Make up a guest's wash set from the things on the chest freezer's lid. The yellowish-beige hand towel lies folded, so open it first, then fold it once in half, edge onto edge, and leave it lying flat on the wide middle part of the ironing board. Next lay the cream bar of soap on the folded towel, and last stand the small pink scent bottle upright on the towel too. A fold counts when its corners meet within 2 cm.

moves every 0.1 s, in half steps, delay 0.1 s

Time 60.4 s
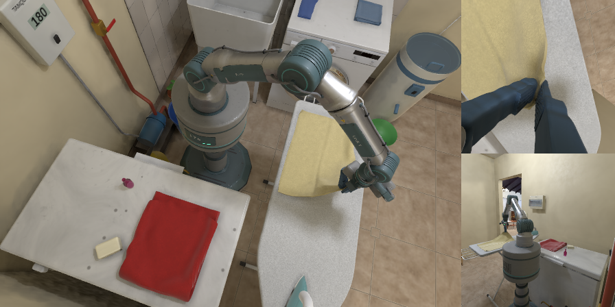C567 R616737314501600500554499416004e549625362

R498496503
hold
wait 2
R511524486503502502500
R521550469506506505500
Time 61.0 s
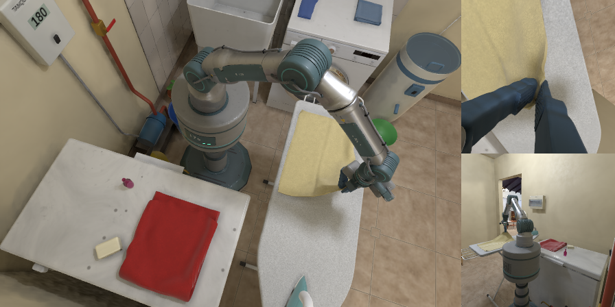C567 R616737314501600500554499416004e549624362

R527570458508508506500
R526564459508508503500
R520558467504506501500
R516552472504506501500
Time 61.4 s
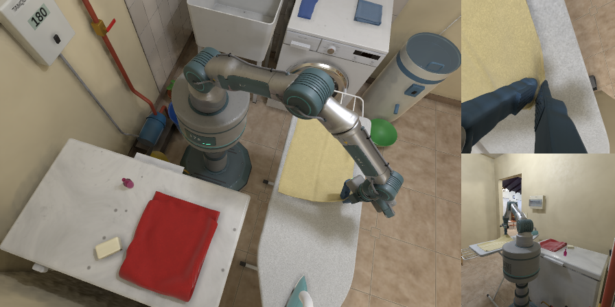C567 R622750305497600506550506414004e555641355

R514552478505508504500
R513548480505508504500
R507532488
hold
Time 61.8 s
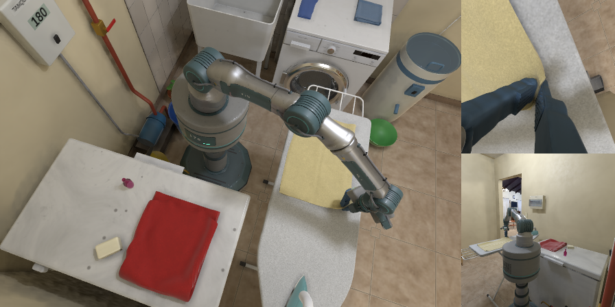C567 R625760301495599509546510412004e559658349

hold
hold
hold
R498498503500500500521
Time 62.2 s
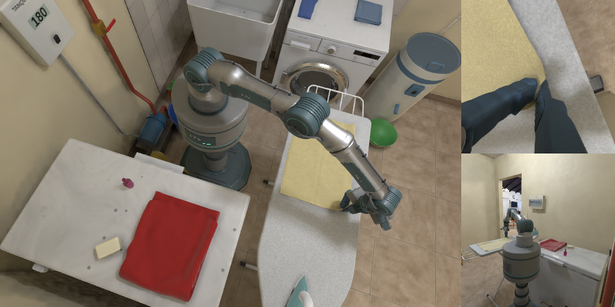C567 R625761300495599509546510412004e559660349

hold
hold
hold
R502494497
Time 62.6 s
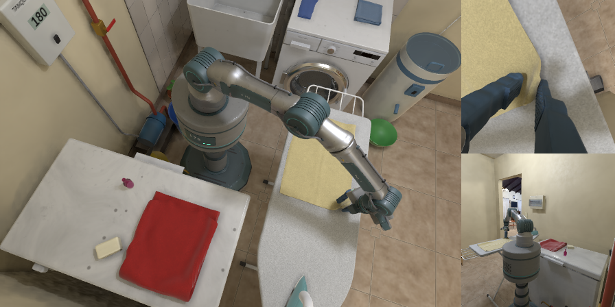C567 R625761300495599509546510412025e559660349

R510484480
R517466471497500498500
R515440481488494493500
R514424515483480489500
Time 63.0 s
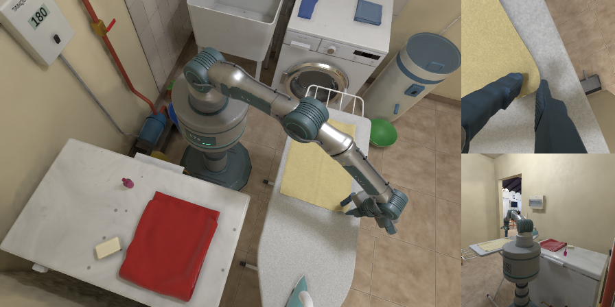C567 R627758296495600508546510412025e559664348

R516432572487454490500
R520458616495432496500
R524474634500420500500
R526478635500418500500
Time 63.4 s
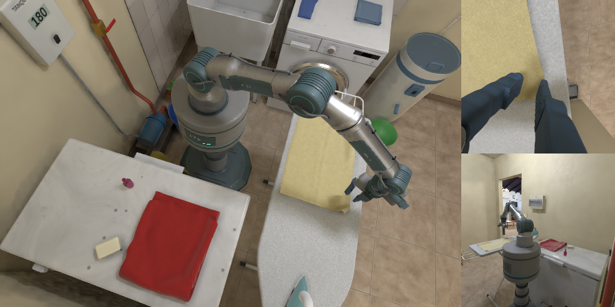C567 R631746311500600500574500432025e559644357

R526478635500418500500
R526482635500418500504
R530486633502420501500
R533494628502422501508
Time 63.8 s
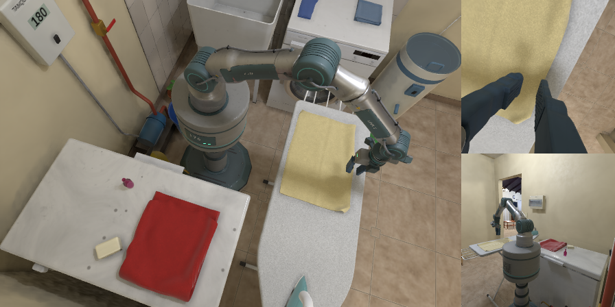C567 R635743334500600499597499477025e560632371

R536500621502426501500
R537504613503430500506
R539508607503434500500
R543512605503434500505
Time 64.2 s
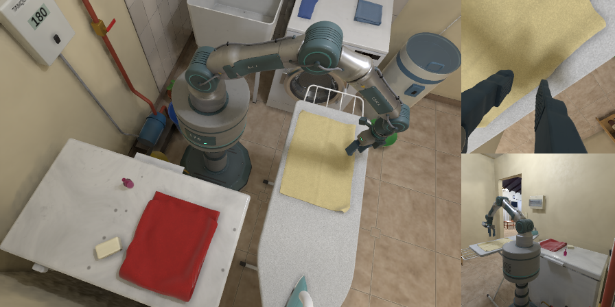C567 R643743361500600500594500534039e564630384

R545516607500434500500
R545516607500434500506
R543514605501434498500
R544514604503434500506
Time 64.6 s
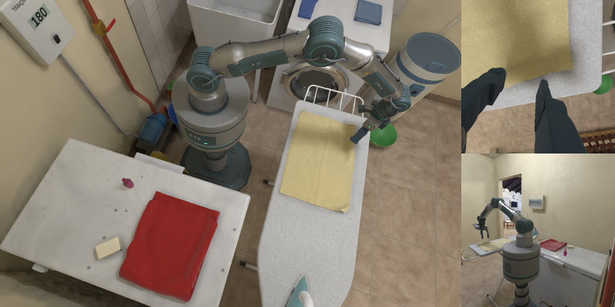C567 R652747383499600499569501573050e570635395

R544514604501434498500
R537514593501442498500
R520508556501466498500
R505500519
